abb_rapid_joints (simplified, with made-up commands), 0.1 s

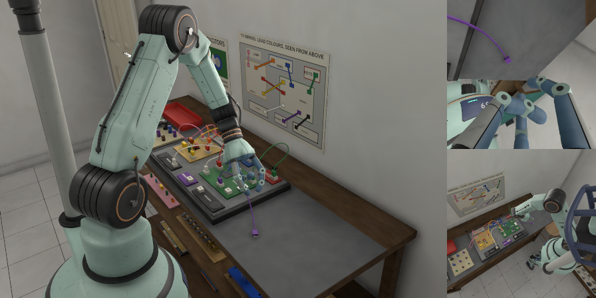R joints -27 33 112 -38 64 141, 378 51 126, -11 -65 -75, 11 -76 64, 30, tips 0 28 102, 18 10 146, -18 10 146. Torso joints 320. Base. Camera -115 -676 758, 43 76 -49, 84 -53 -8
MoveAbsJ [-27.5,33.3,112.5,-37.6,64.2,141.1], v10, fine, tool0;
g_MoveTo 30.4;
Set_thumb [0.0,28.1,102.1];
Set_index [17.7,10.1,146.2];
Set_middle [-18.5,10.2,146.2];
Set_torso [319.5];
Set_base [0.0,0.0,0.0];

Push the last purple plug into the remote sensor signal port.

MoveAbsJ [-23.9,35.9,109.3,-32.4,65.5,150.3], v300, fine, tool0;
g_MoveTo 30.2;
Set_thumb [0.0,28.0,101.5];
Set_index [17.8,10.1,146.2];
Set_middle [-17.8,10.0,146.1];
Set_base [-0.1,-0.1,0.0];
